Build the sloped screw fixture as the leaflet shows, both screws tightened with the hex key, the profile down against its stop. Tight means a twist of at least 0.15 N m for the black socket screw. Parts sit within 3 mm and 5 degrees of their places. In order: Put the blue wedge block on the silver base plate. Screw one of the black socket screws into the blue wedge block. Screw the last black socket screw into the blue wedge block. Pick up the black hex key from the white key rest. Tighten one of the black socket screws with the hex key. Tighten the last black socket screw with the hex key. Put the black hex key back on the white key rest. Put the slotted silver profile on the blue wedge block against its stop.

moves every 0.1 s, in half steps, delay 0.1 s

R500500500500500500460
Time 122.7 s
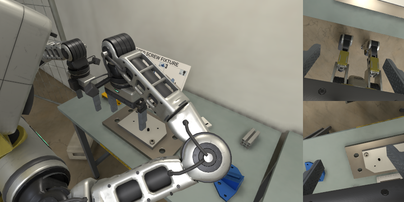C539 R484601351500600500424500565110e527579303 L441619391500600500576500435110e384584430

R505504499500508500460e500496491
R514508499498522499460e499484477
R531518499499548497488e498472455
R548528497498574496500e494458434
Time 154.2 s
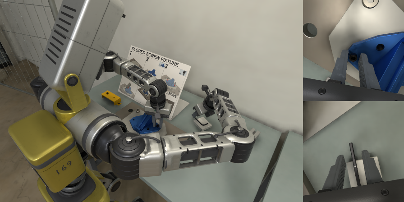C539 R560670428477587545589500545030e561609333 L509667405500600500401500516020e453604450

L500500500500384500500
L500500500500384500500
L500500500500384500500e500500500
L500500500498386499500
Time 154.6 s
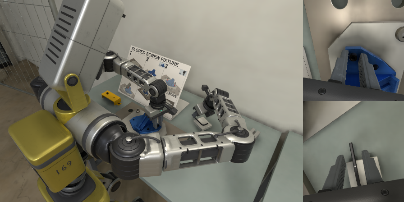C539 R560670428477587545589500545030e561609333 L509667405501600500425501434020e453604450

L500500500498386499500
L500500500499384502500e500500500
L500500500499384502500
L501500498500384500500
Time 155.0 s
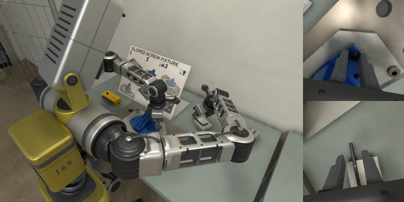C539 R560670428477587545589500546030e561609333 L509667405500600500504500400020e453604450

L500500500500384500500e500500500
L500500500500384500500
L500500500500384500500e500500500
L500500500500384500500
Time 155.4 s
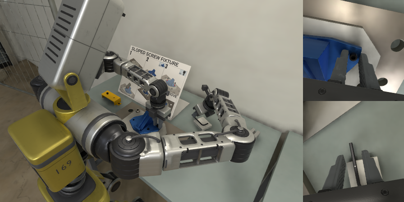C539 R560670428477587545589500546030e561609333 L509667405500600500580500440020e453604450

L500500500500392500500
L500500500500434500500e500500500
L500500500500478500500
hold
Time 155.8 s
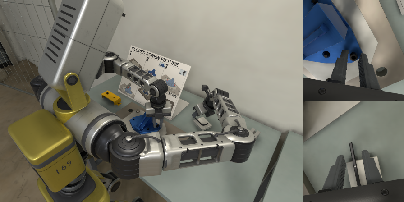C539 R560670428477587545589500545030e561609333 L509667405500600500600500508020e453605450

hold
L500500500500500500489
hold
hold
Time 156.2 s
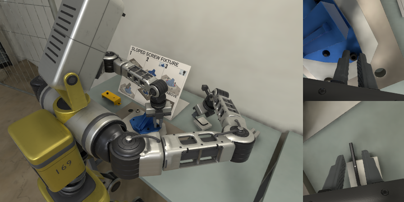C539 R560670428477587545589500546030e561609333 L509667405500600500600500510012e453604450

L500502500500500500497
L500502500500508500497
L500502500500550500497
L500502500500594500500
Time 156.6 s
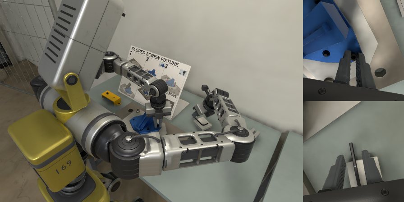C539 R560670428477587545589500546030e561609333 L509667405500600500600500508011e453604450

L500502500500614500500e499492502
L500502500500616500500
L500502500500616500500
L500502500500616500500
